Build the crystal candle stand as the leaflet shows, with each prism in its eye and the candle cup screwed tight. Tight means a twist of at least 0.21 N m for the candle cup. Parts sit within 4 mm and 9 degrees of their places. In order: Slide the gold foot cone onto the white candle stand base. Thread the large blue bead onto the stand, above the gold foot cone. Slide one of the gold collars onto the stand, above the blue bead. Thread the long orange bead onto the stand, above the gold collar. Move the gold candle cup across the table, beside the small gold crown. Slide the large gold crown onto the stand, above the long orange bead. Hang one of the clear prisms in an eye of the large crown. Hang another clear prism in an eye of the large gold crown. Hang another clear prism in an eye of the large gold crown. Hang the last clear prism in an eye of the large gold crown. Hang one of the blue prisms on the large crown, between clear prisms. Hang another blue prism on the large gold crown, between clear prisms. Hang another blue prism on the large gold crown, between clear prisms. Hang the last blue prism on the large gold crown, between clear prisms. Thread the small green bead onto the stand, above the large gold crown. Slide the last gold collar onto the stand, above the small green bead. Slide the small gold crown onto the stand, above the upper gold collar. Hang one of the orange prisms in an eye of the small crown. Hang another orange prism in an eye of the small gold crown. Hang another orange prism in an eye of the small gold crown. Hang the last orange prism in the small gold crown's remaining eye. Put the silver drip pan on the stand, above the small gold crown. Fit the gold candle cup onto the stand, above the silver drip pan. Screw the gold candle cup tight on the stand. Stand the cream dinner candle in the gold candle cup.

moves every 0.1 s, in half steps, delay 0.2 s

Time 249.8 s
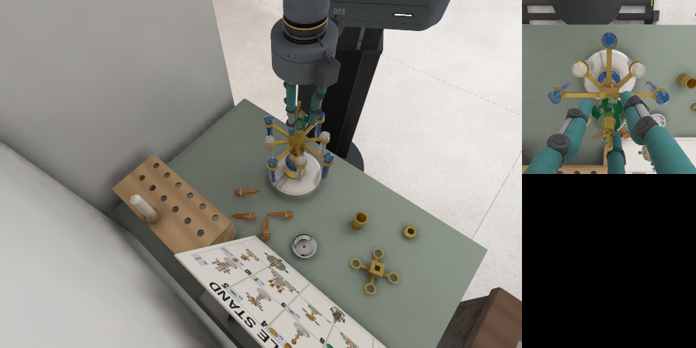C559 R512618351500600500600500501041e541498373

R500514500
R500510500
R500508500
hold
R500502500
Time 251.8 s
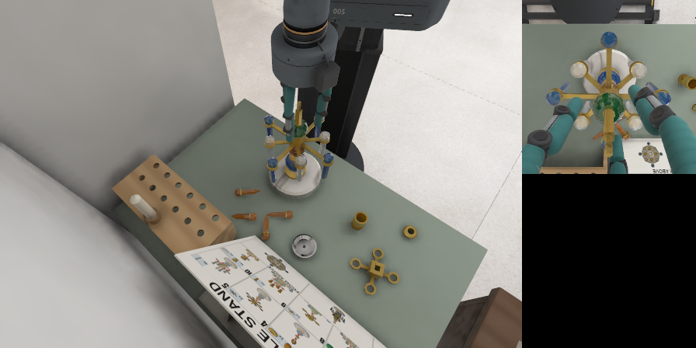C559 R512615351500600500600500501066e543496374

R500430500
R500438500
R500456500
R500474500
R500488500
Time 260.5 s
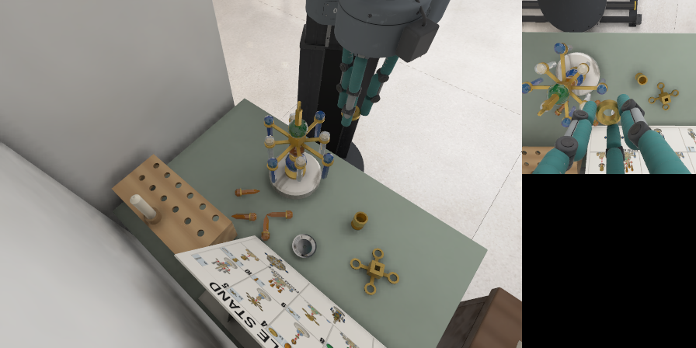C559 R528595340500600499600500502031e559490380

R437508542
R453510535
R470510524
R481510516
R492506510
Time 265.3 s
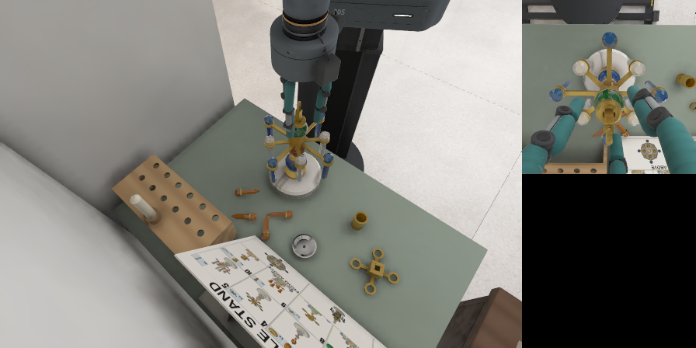C559 R512615351500600500600500502062e542496374

R500450500
R500438500
R498436501
R498446501
R500462500
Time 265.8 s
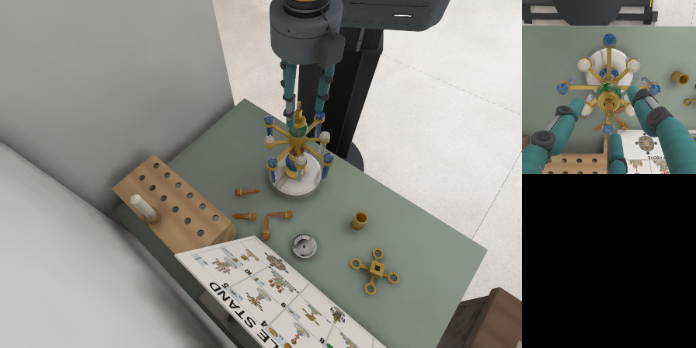C559 R512604351499600500600501502062e549491379

R500480500
hold
hold
R500500500
hold
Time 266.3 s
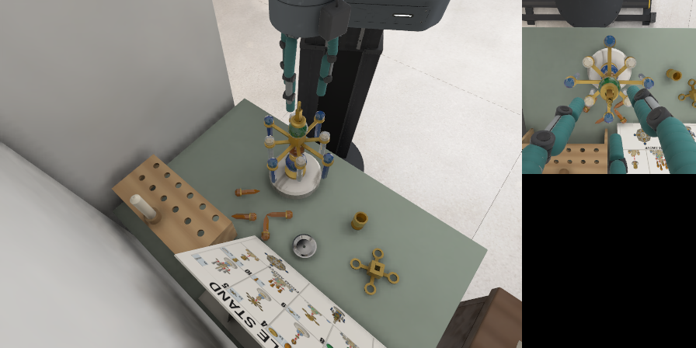C559 R512597351500600500600500502062e551490381

R504498495
R511498487500502500500
R524496470500504500500
R537492453500506500500
R548498435500508500500
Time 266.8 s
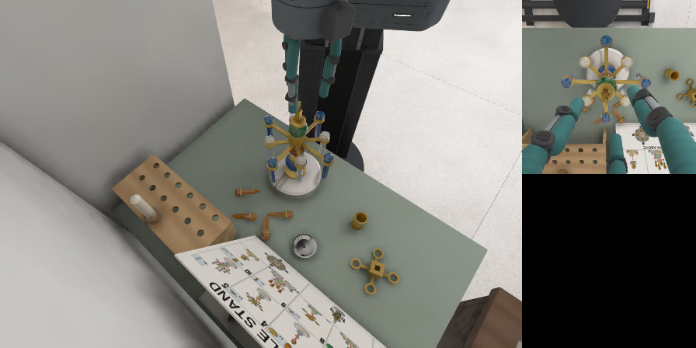C559 R514596348500600500600500500062e552490380

R553510425500512500500
R553526420499514498500
R550538419497516499500
R547544419497516499500
R546544420497516499500
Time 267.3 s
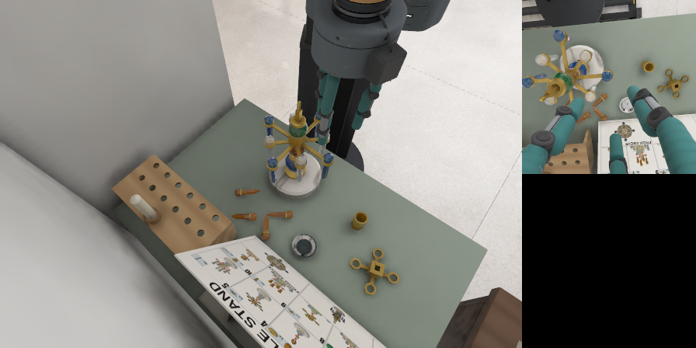C559 R528600328500600501599500489062e554494369

R545544423497516499500
R547546421497516499500e516546444
R545548423497516499500
R542550426497514502500
R538558431497514502500
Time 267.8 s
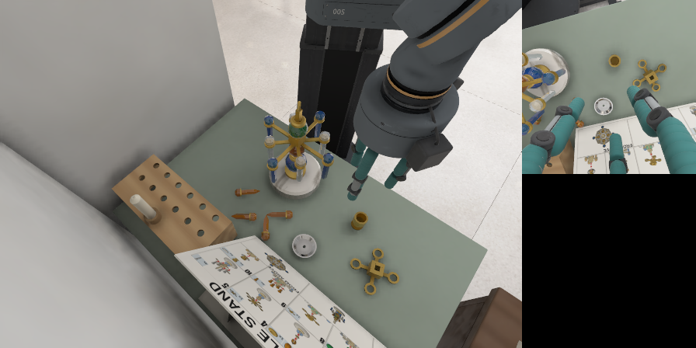C559 R540612307500600501597500474062e557506352

R533570439497512499500
R527580447496510498500
R520584458497508499500
R515588470497508499500
R512588477496506500500
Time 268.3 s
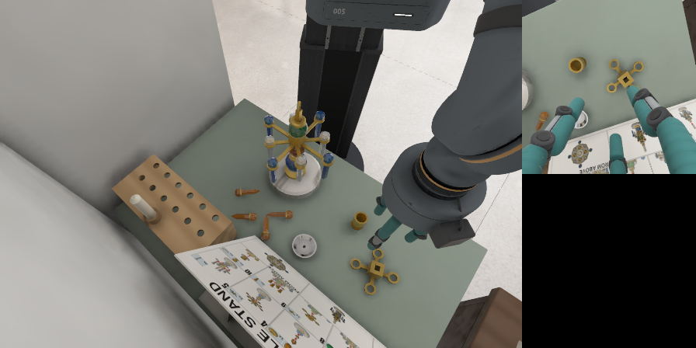C559 R549631292500600502593501464062e559522337

R508586482496504500500
R507582484
R504570486497502499500
R502546492497502499500
R500524496
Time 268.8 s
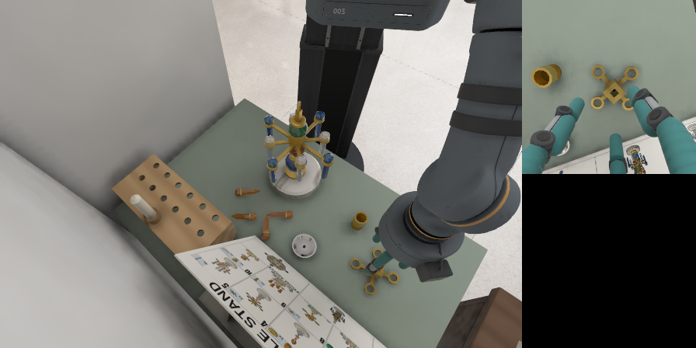C559 R552653287500600501592500461062e560539329

R499508498
hold
hold
hold
R500512500
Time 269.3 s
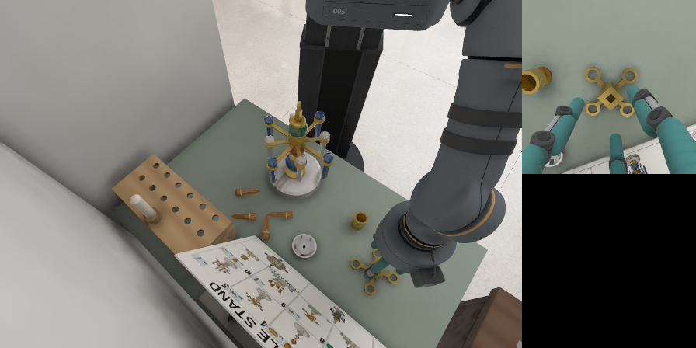C559 R552656287500600500592500460062e560541328

R502522499
R502532499
R501536502500498500500e501532497
R501534502e502532499
R501528502
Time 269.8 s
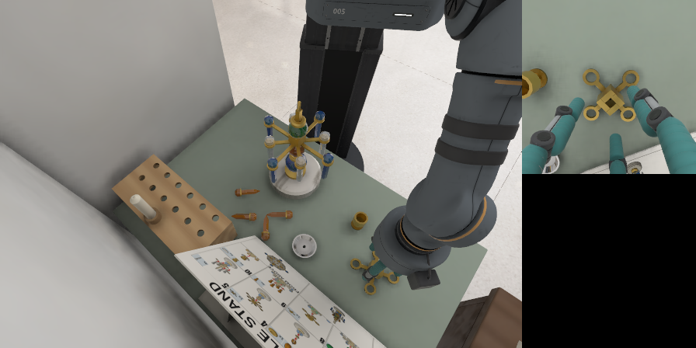C559 R552663287500600500592500461062e559547327

R499524498
R500522500
R500518500
R502514499
R500510500
